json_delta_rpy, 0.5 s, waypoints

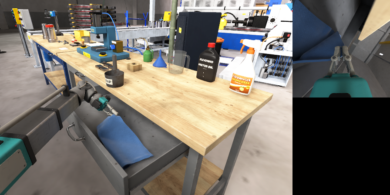R 385 -611 852, -80 -38 -47, -24 -52 82, 3. Camera -212 -296 1277, 68 -58 -45, -64 -77 2

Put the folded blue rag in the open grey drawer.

{"arm": {"position": {"x": 8.8, "y": 7.4, "z": -31.9}, "rotation": {"roll": 9.4, "pitch": -8.6, "yaw": -2.1}, "grip": 0.02}}
